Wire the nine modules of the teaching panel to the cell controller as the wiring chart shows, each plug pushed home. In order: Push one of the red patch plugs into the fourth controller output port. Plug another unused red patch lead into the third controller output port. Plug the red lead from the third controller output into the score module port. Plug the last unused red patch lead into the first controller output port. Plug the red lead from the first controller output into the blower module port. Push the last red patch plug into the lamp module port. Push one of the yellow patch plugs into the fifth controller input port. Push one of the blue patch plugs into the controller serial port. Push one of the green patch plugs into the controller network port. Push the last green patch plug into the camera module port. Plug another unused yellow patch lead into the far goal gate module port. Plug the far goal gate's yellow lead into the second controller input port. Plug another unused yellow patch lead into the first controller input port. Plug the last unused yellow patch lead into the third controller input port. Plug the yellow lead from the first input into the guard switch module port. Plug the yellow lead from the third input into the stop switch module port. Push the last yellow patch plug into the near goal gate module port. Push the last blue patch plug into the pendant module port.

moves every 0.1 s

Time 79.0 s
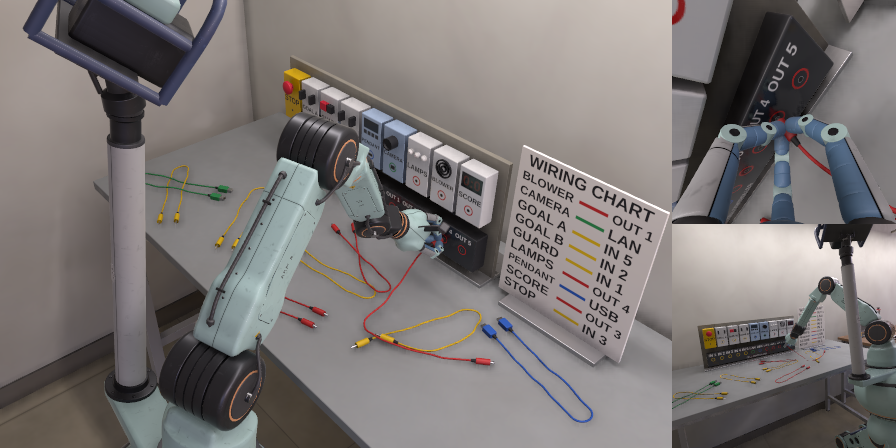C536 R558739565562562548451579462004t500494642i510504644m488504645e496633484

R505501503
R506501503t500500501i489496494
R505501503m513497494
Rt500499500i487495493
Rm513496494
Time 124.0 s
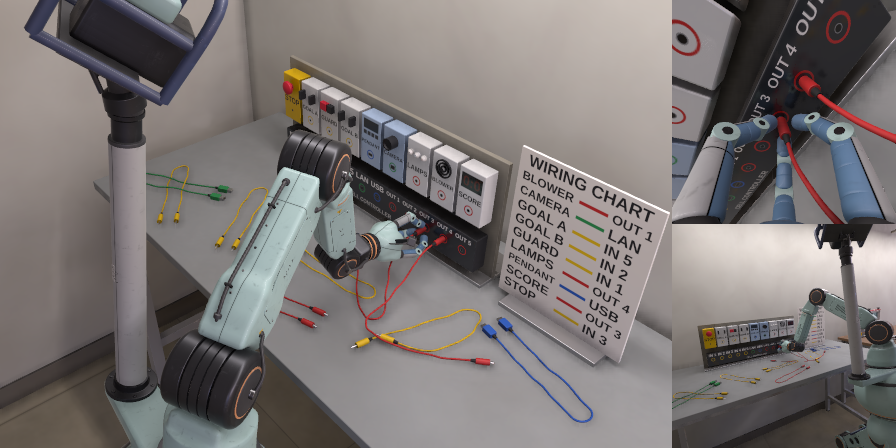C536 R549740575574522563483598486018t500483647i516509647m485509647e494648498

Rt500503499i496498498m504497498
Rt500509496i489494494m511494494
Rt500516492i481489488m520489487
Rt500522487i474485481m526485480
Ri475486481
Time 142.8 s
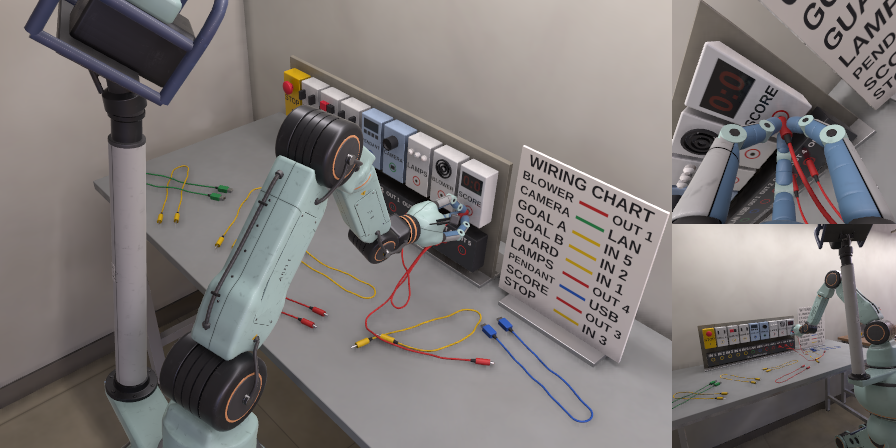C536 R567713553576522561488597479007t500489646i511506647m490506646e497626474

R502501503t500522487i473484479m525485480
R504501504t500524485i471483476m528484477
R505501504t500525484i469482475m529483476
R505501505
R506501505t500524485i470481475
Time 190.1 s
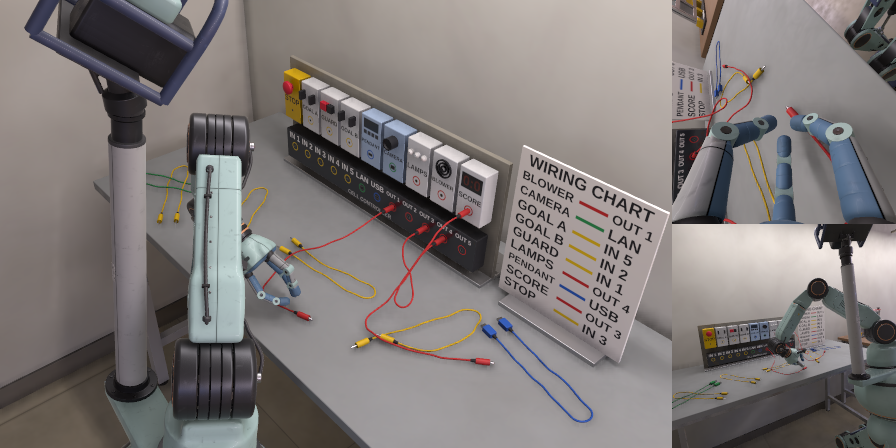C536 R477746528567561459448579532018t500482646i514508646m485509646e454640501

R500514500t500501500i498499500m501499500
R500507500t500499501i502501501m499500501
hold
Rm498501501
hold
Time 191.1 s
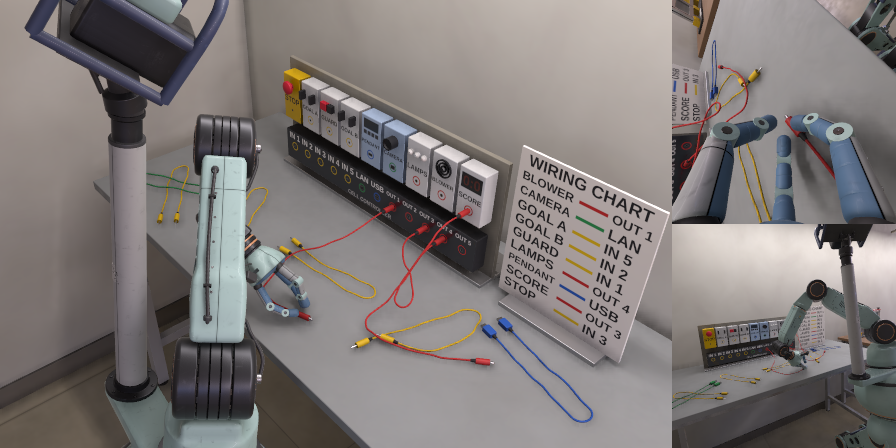C536 R482751524567561459448579532019t500482646i515509646m485509646e456641502

R503509498
R501509499
R501508500
R501506500
R500504500
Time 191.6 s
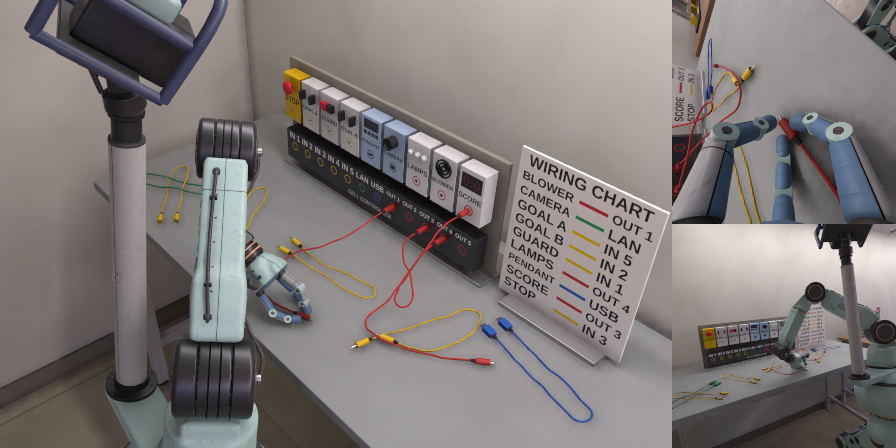C536 R483755524568561459448579532018t500482646i515507646m485507646e457644504

hold
Ri501503501m500503501
hold
Rt500504500i497501501m503501501
Rt500503499i497501499m503500499
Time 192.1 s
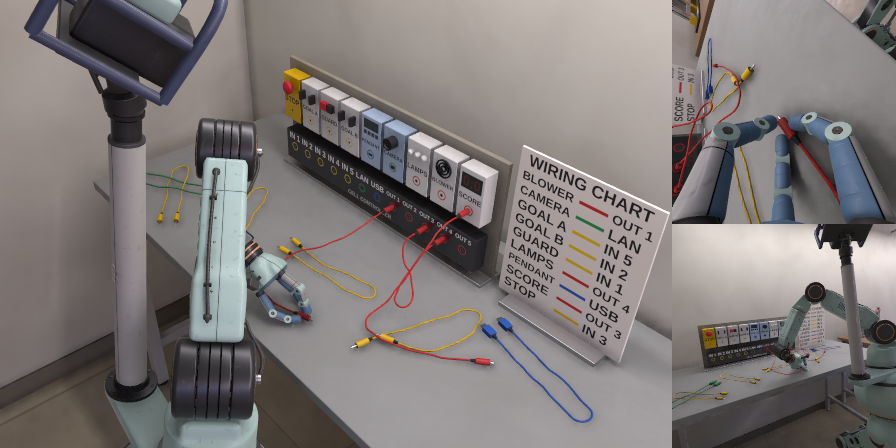C536 R483755524568561459448579532015t500484647i514506646m486506646e457644504

Rt500507497i492498497m508498497
Rt500509496i488495494m512495494
hold
Rt500505498
hold
hold
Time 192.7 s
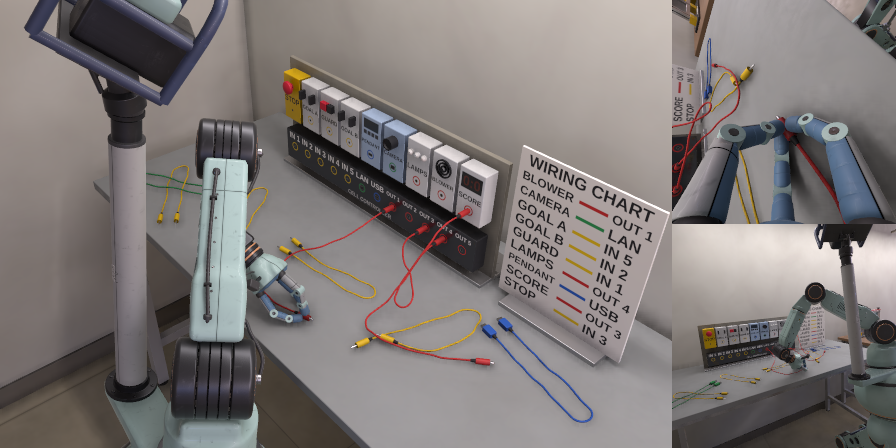C536 R483755523568561459448579532006t500492643i512504644m488503645e457644504

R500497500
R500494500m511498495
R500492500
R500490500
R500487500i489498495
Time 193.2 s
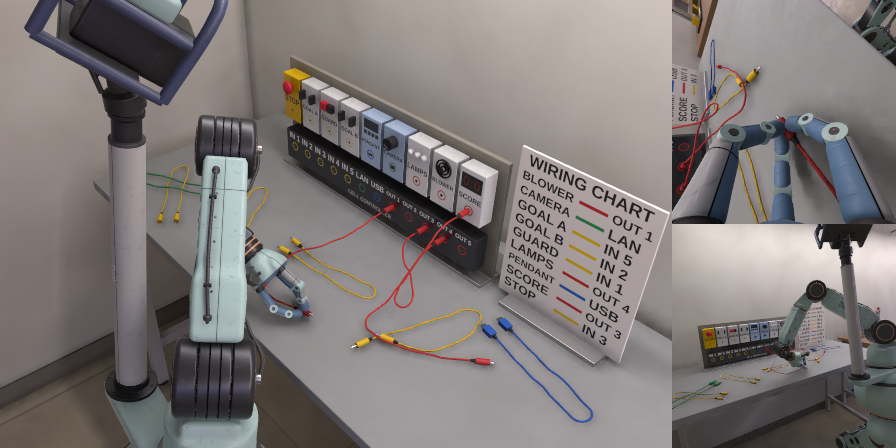C536 R483751523568561459448579532006t500492643i512504644m488504645e457642502

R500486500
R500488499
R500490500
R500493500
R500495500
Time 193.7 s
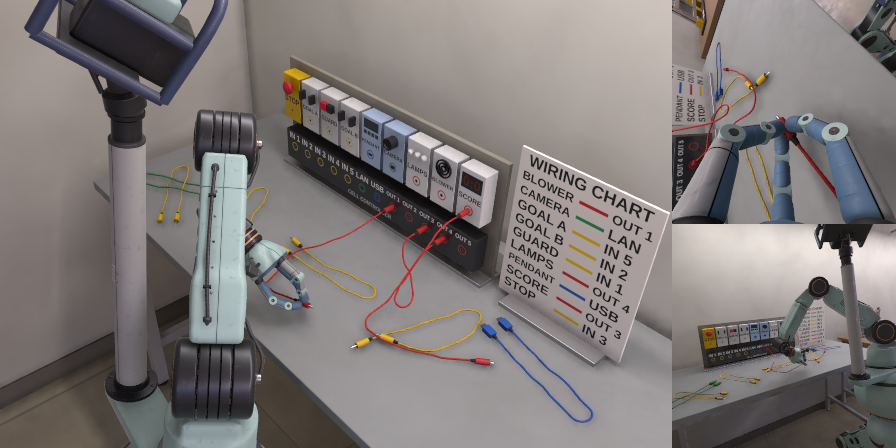C536 R483746523567561459448579532006t500492643i512504644m488504645e457638499

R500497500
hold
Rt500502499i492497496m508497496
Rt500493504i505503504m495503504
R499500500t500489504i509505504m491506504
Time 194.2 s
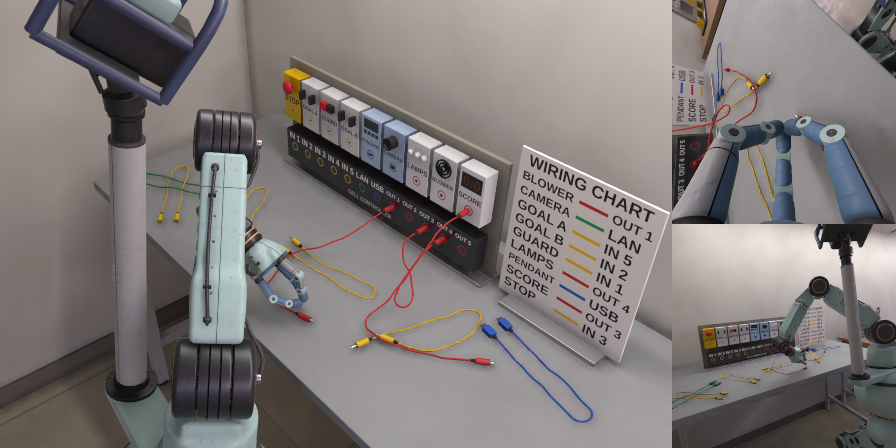C536 R483745523568561459448579532003t500490644i508504644m491504645e457638499

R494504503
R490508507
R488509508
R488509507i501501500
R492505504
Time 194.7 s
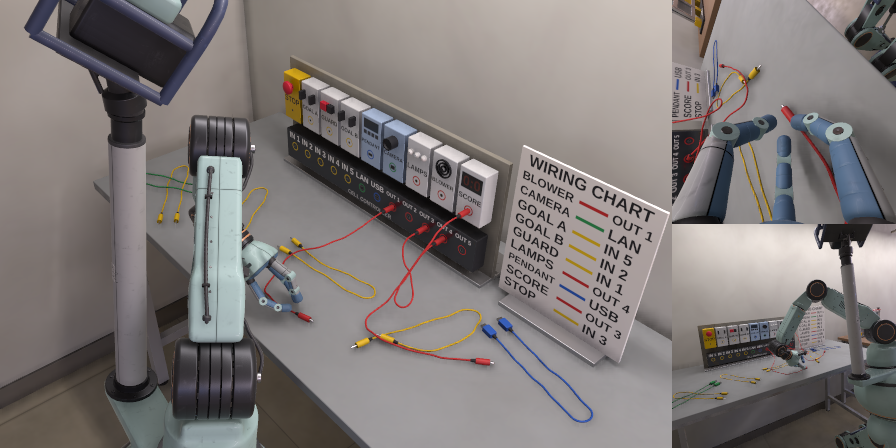C536 R478749527568561459448579532020t500482647i516509647m484509647e454642502

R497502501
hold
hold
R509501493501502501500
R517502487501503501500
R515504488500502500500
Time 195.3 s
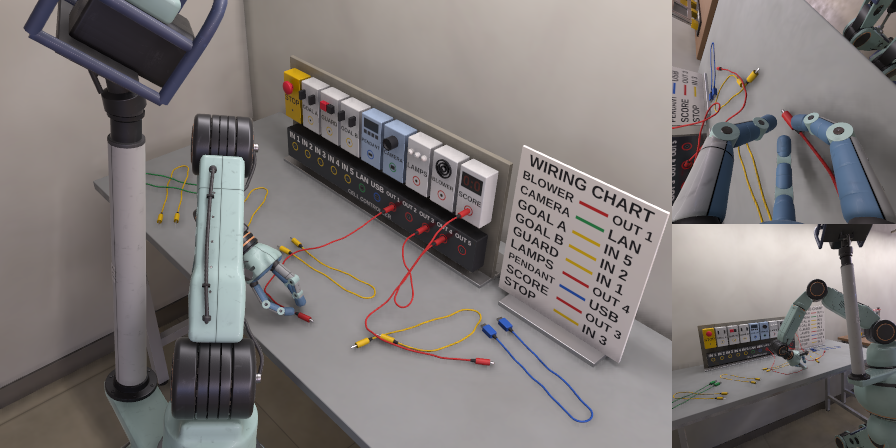C536 R481750524566562458448578534020t500482647i516509647m484509647e456641502

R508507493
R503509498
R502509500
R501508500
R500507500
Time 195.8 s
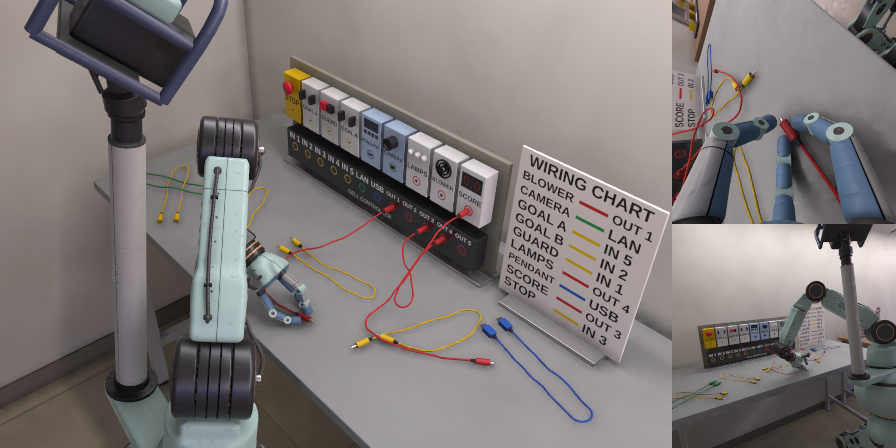C536 R483754522566562457449579534020t500482647i516509647m484509647e457643503

hold
hold
Ri500503501
Rm500503500
Rm500504500
Ri500504501
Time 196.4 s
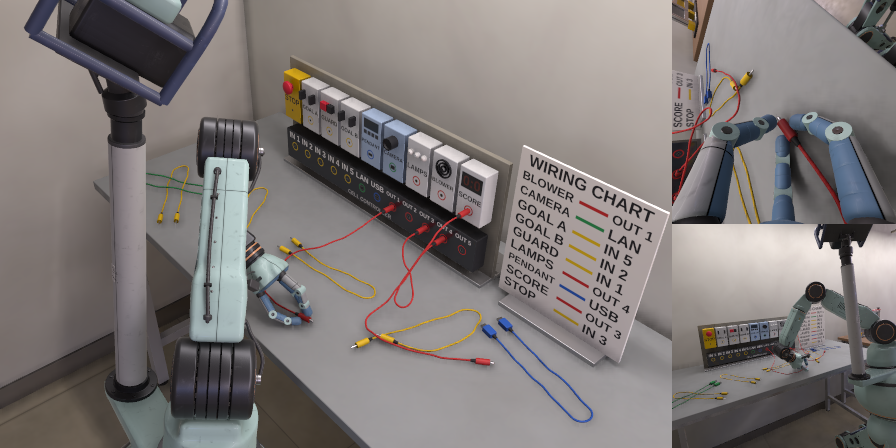C536 R483755522566562457449579534019t500482647i515507646m484507646e457644503

Rm500504501
Rt500502499i498501500m502502500
Rt500505498i494498498m506499498
Rt500506498i493498497m507498497
hold
Rt500503499i495498498
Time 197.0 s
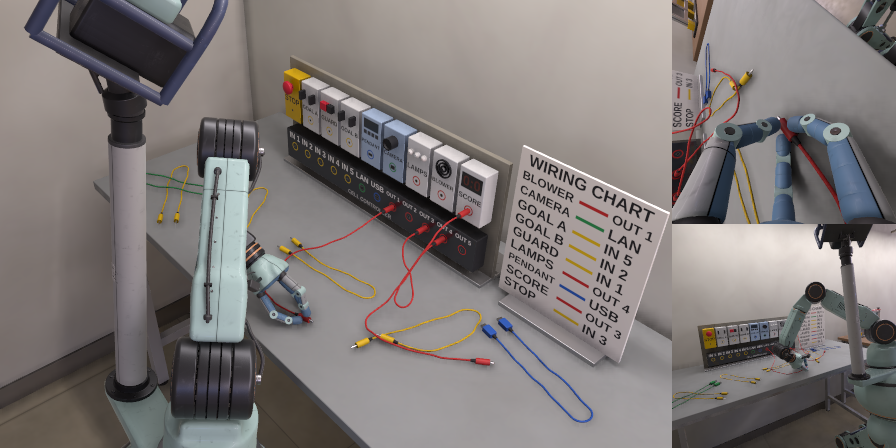C536 R483755522566562457448579534011t500487645i512506645m487506645e457644504

hold
Rm504499499
Rt500496502i502503502m499502502
Ri503504502
Rt500496502m499503502
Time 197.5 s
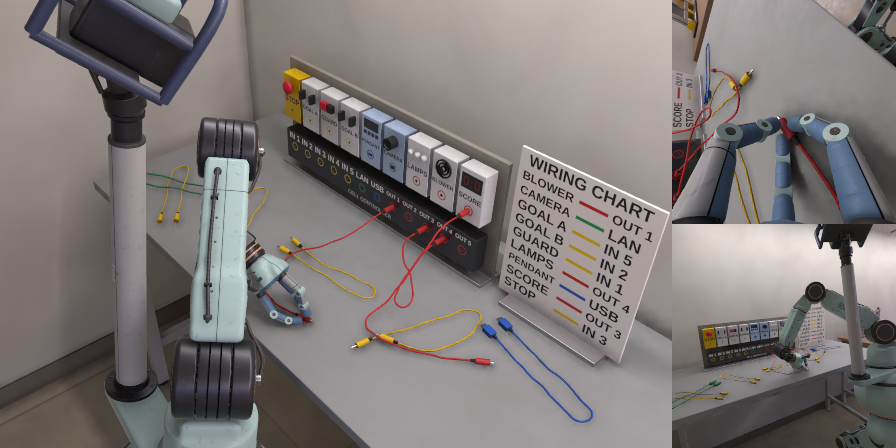C536 R483755522566562457448579534013t500486646i513506646m487506646e457644503

Ri502504502m499503502
Rm499503502
Ri501504501
Rt500501500i500503501m500503501
R500497501t500502499i496500499m504499499
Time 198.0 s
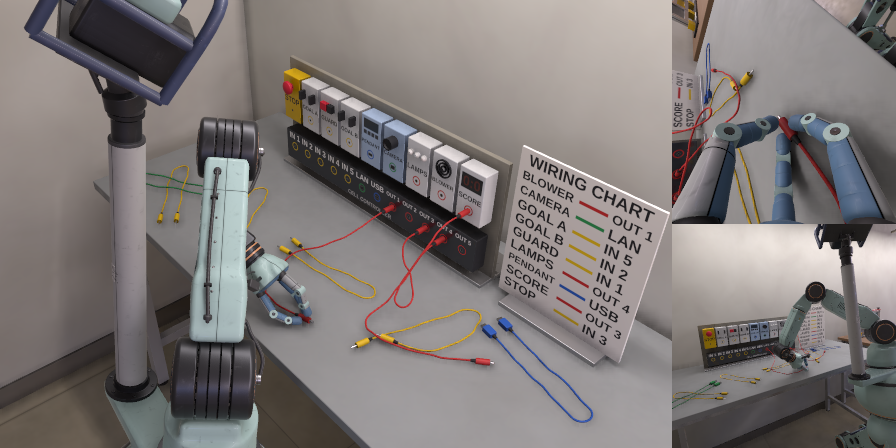C536 R483755522566562457448579534015t500484646i514507647m487507647e457644503

R500490501t500505498i492497497m507497497
R502480501500499501500i492496496m508495496
R505470501501497501500t500504498i493496496
R509468503502492502500t500498501i500501500m500502500
R514471505504488503500t500497502i500503501
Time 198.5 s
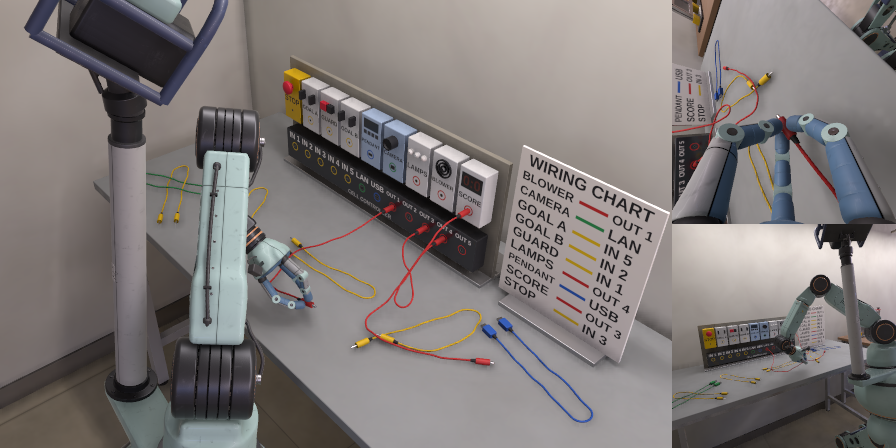C536 R486743523567564462445577532009t500489644i512505646m488505646e459634496

R517473506505485503500m500504500
R519475506505485503500m501502500
R519476506505485503500
R519475506505484502500i498500500m502500500
R521476508505484501500
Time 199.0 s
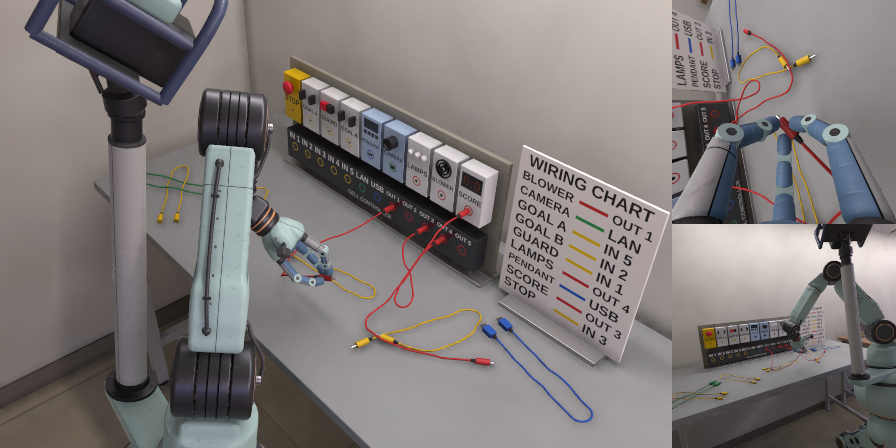C536 R496729527570570489433571521014t500486646i513508647m487508647e465619479

R524477511505484501500
R526480515505484500500i500499500m500499500
R529483520504484499500
R529485522503484499500
R528486523503484498500
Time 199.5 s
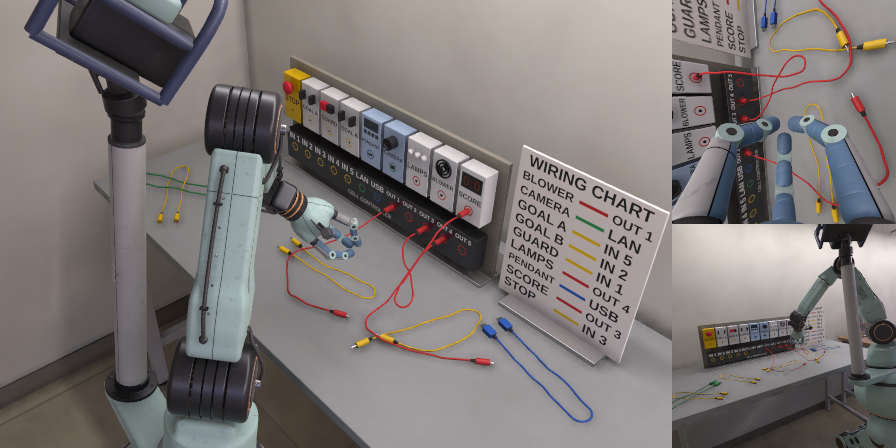C536 R511719537569571516428569505012t500486647i512507647m488507647e471613467

R528486522502484497500
R529485523501484496500
R530488522500484495500
R532493520499484494500
R533497519498484494500
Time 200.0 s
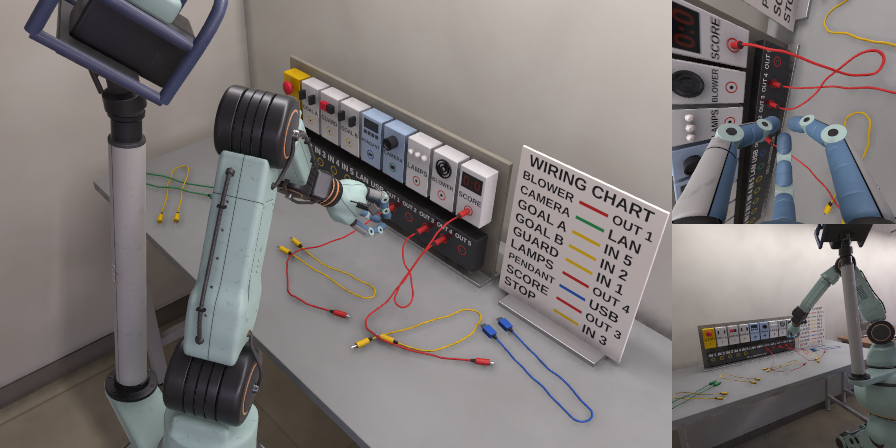C536 R527712550566565536435575484012t500486647i512507647m488507647e476612464

R533499519497485494500
R535499519496485494500
R535499519496486494500
R531499519497489495500
R527499519499494496500
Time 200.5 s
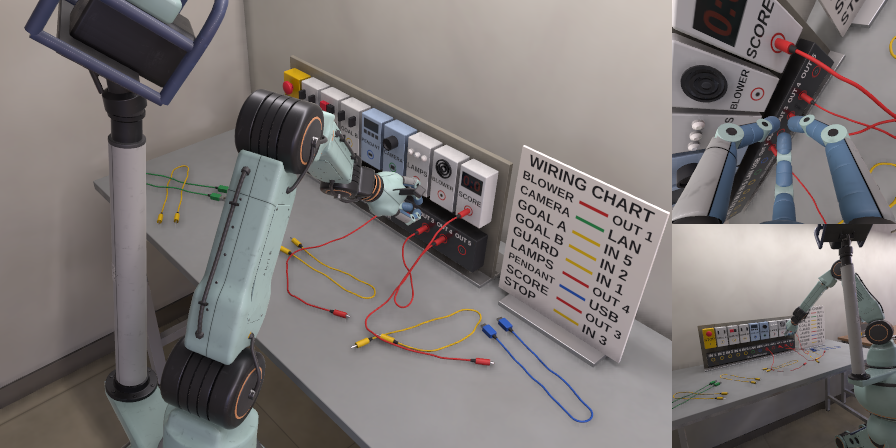C536 R545711560562562549450578464012t500486647i512507647m488507647e484616467

R522500517500497498500
R516501513
R510500508
R504500503
hold
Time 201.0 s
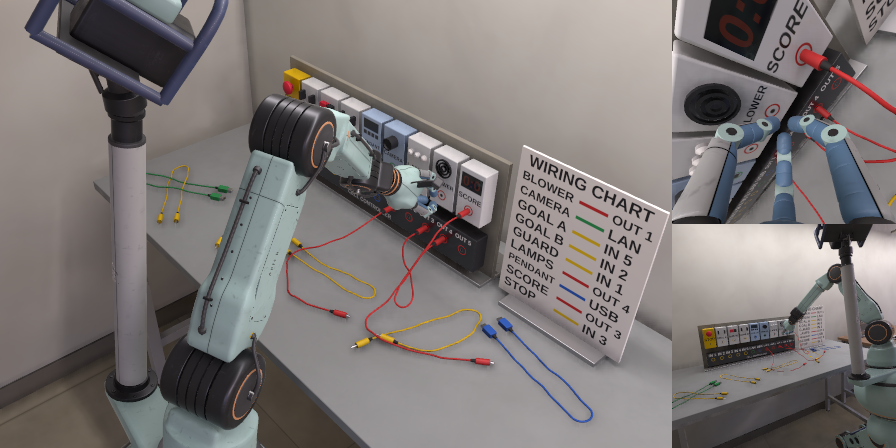C536 R552711566561561550452579462012t500486647i512507647m488507647e487620471

hold
R496500498501502501500
R492501495501505502500
R488501491502509503500
R485501489503511503500t500499500i501500500m499500500
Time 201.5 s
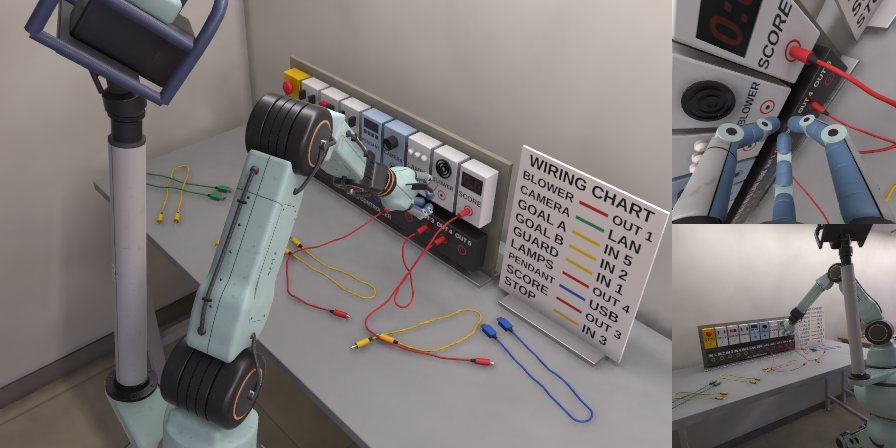C536 R549711564563562547447579467012t500486647i512507647m488507647e486619471

R482502487504513504500
R480503486504515505500
R478503485503516505500
R477505484502516504500
R474510482500514504500
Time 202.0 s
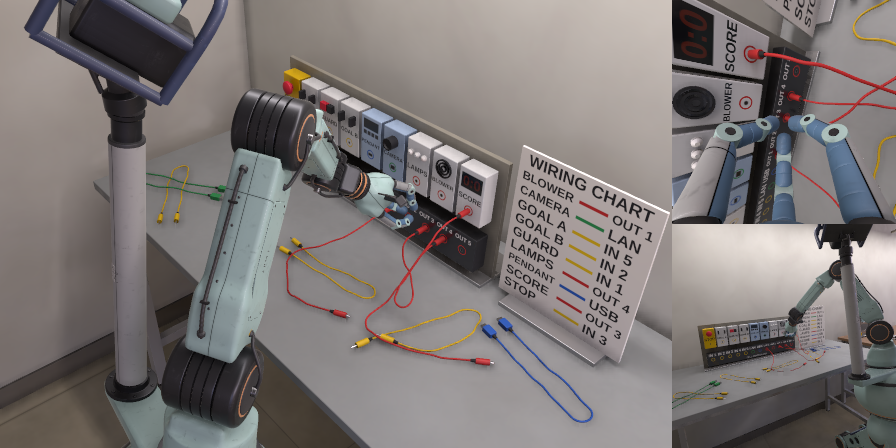C536 R538713555569564533435576489013t500485647i513507647m487507647e480616470

R471516480499513504500t500499500i501501500
R470520480497512503500
R470522481496510503500
R470521482496510503500
R469520481495510502500m499501500
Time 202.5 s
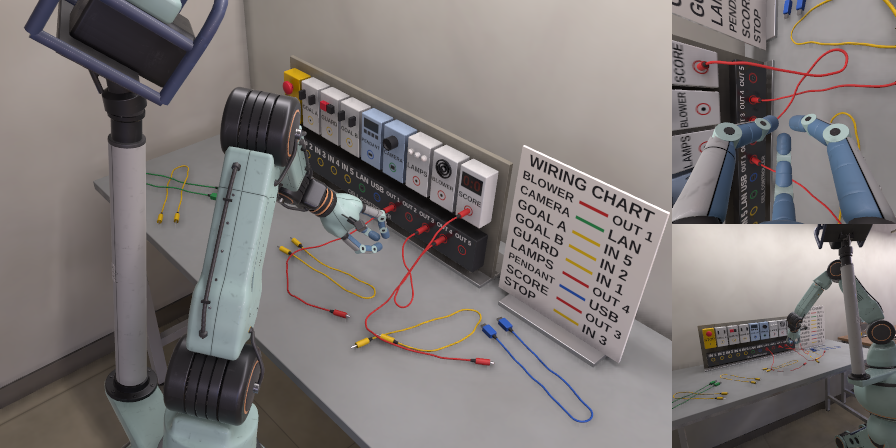C536 R522723544571569515430571501015t500484647i514508647m487507647e475618474

R469521481494510501500
R470520482494511500500
R473519485495513499500
R477517488497515498500
R479516490497516497500
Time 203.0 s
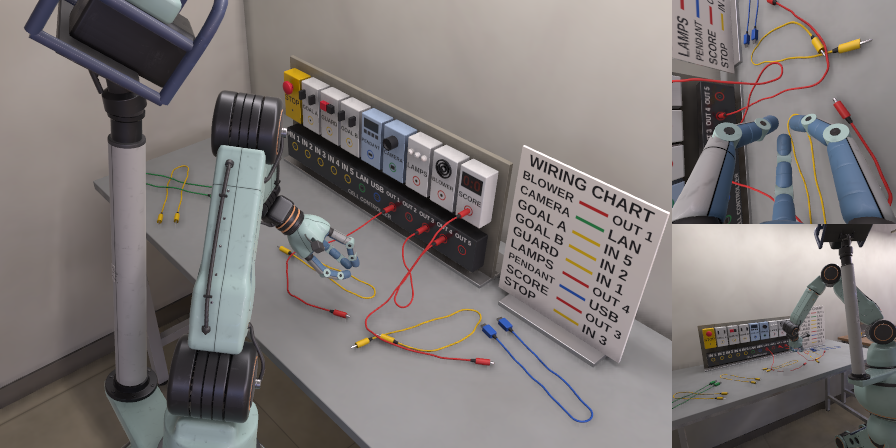C536 R507734534572569493432573510016t500484647i514508647m486508647e469623484

R480514490497516496500
R480514491497515495500
R481516491497514495500
R486521493498511497500
R492525496499506499500
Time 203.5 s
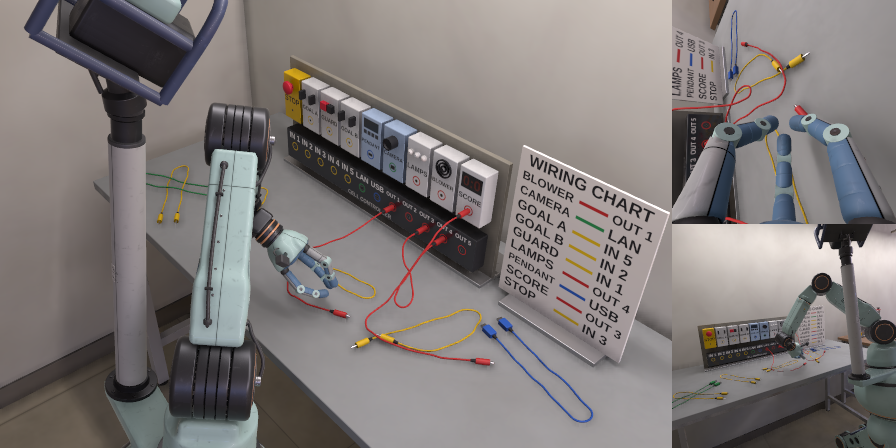C536 R496742529573562470443579524016t500484647i514508647m486508647e463634496

R497522498500503500500
R500515499500501500500
R501508500
hold
hold
hold
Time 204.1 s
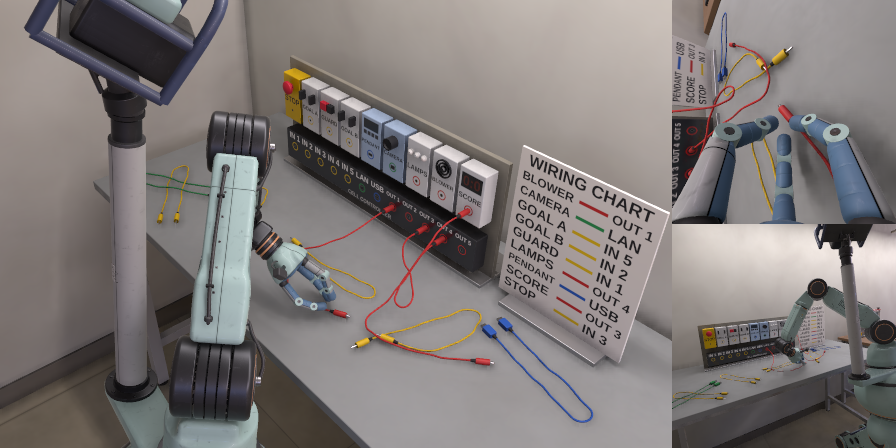C536 R496749528572561468444579525016t500484647i514508647m486508647e463640500

R511503495500499500500
R520506491
R517508492500499500500
R510508496
R503508499
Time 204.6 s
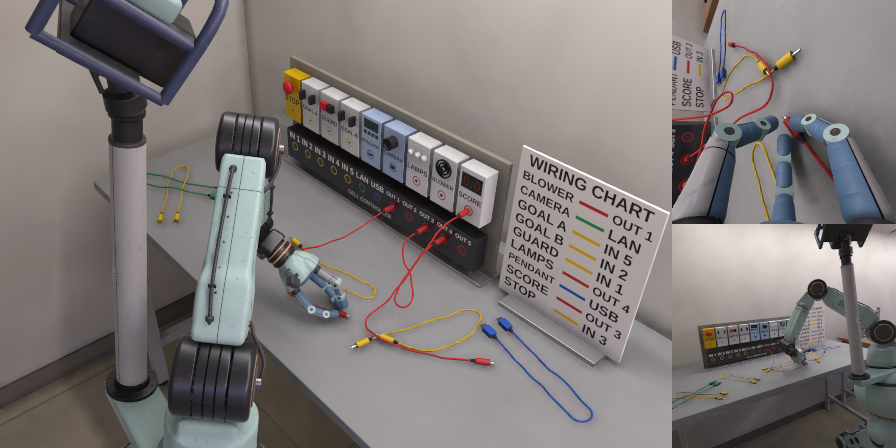C536 R503753525573561469444579524016t500484647i514508647m486508647e466640500

R501508499
R500508499
R500507500
Ri501503500
Rm500505501
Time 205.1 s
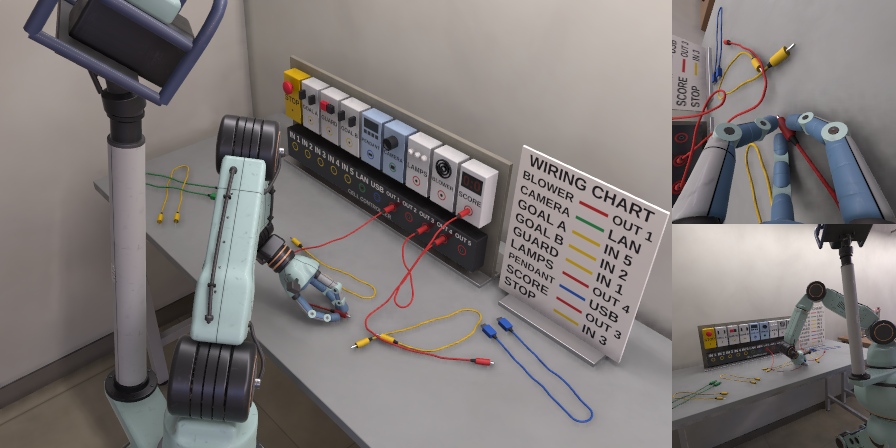C536 R502755525573561469444579524013t500484647i514503646m486503645e466642502

Ri501506501m499506501
Ri501507502m499507502
Ri501508502m499508502
hold
Rt500501500i500507502m500507502
R501503500t500504498i496502499m504502499
Rt500507497i492500497m508500497
Rt500507497i490499496m510498496
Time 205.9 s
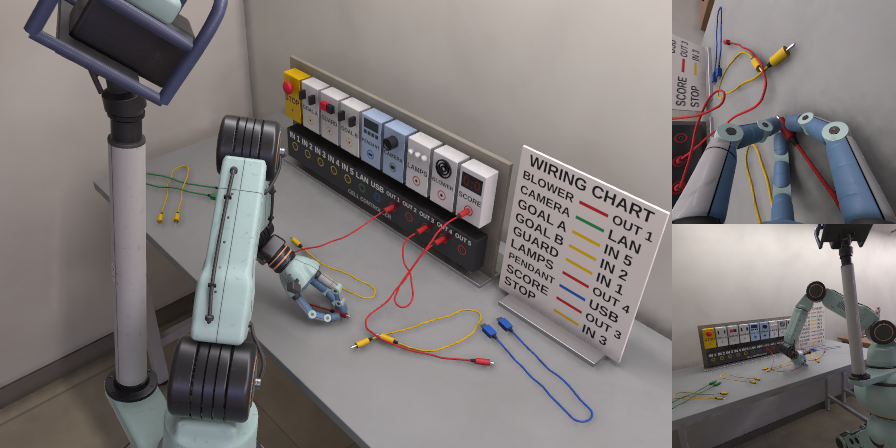C536 R503756525573561469444579524008t500489645i512503644m488503644e466642502

Rt500505498i491499497
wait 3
R501499500
R502495500
R502491500i491499496
R502487500t500501500m509499496
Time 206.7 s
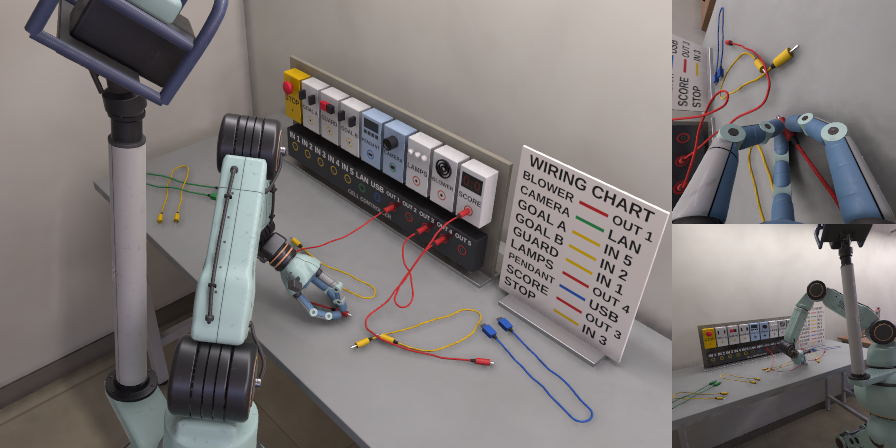C536 R503754525573561469444579524006t500491644i512503645m488503645e467641501

R502485501
R501483501
R501484501
R502486501i490499495
R501492501
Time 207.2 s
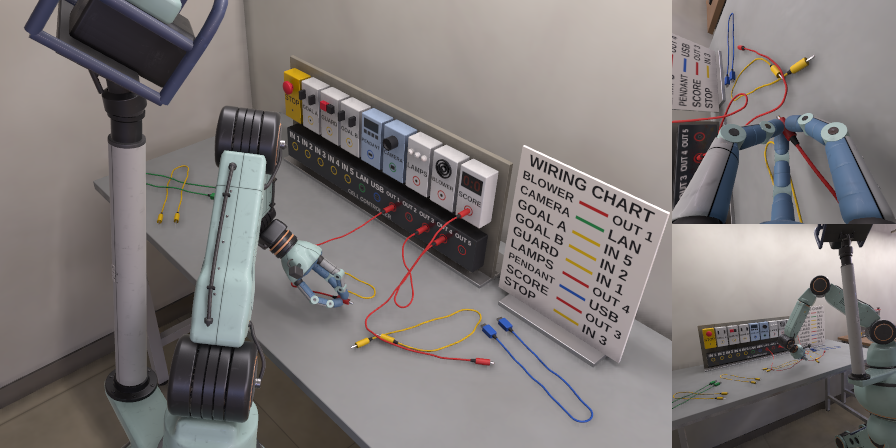C536 R504745526573561469443579524006t500491644i512503645m488503645e467635496

hold
hold
hold
R501492500m510499496
R502485501501498501500
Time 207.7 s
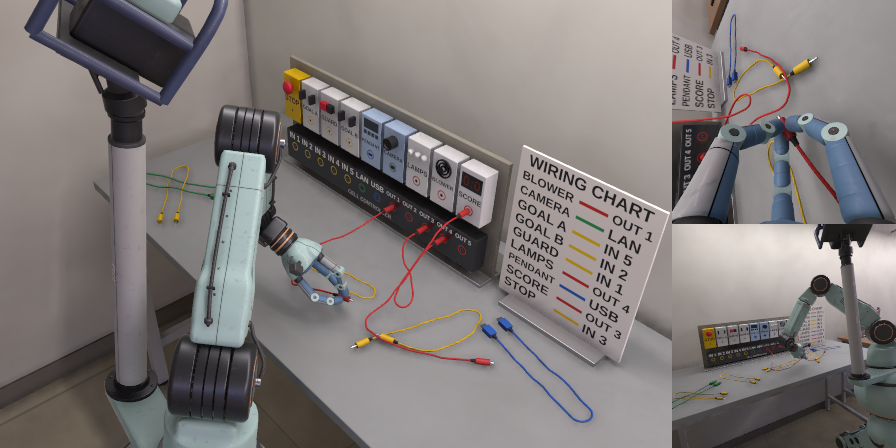C536 R504743526573561469444579524006t500491644i512503645m488503645e467634496

R505482504502494501500
R509481507503490501500t500500499m510498495
R512482510504486502500
R514481512504484502500
R514481512504484501500
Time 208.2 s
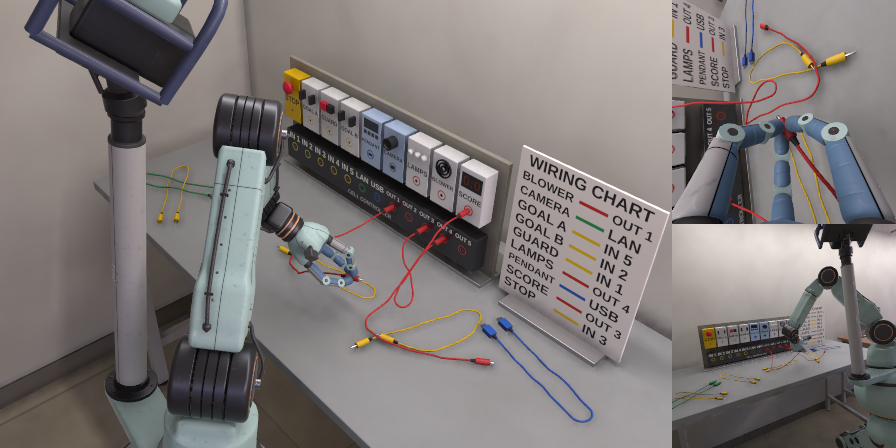C536 R510733531575565488437576516006t500491643i512503645m488504645e470624485

R514480514505483501500t500502499i492499496m508499496
R515480514504483501500
R517478514504483500500
R517478515504483500500t500501500
R517479516503483499500
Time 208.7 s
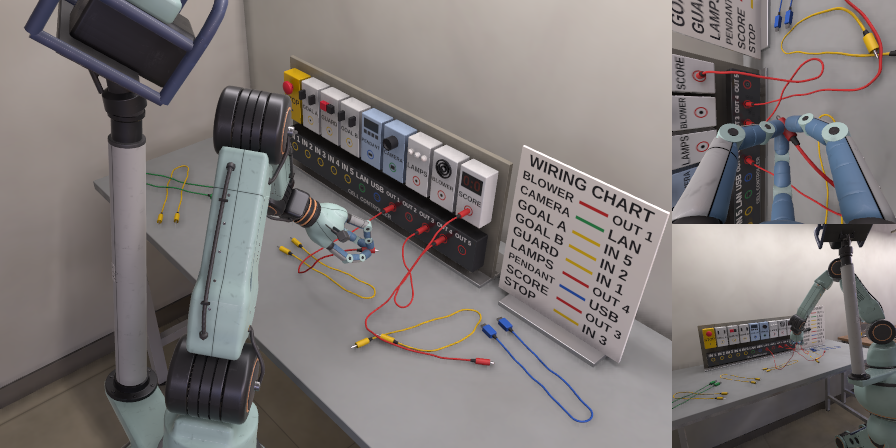C536 R518722540573566517433574501006t500492643i512504644m488504645e473616471

R519481516502484498500
R522483517501483497500
R526488518500483497500
R528492519499484497500
R530493520498484496500
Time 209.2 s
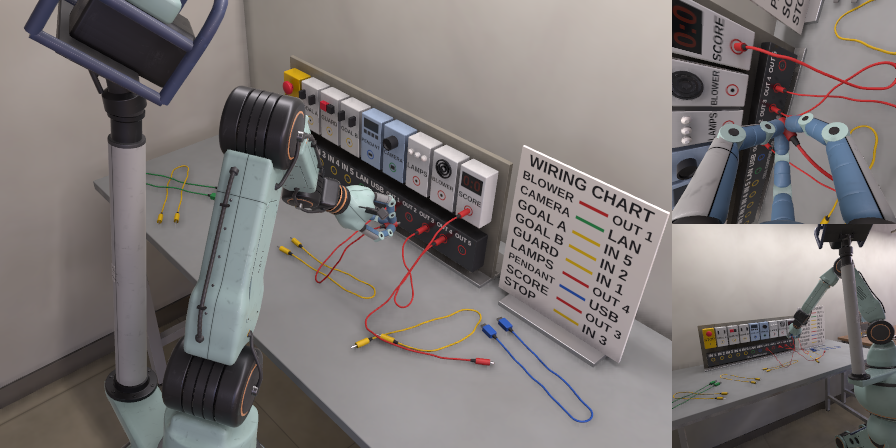C536 R531714550567562539440577481006t500492643i512504644m488504645e478613465

R530493519497484495500
R531493519497484494500
R530494518497485494500
R528496518497490496500i492499497
R524498517499495498500
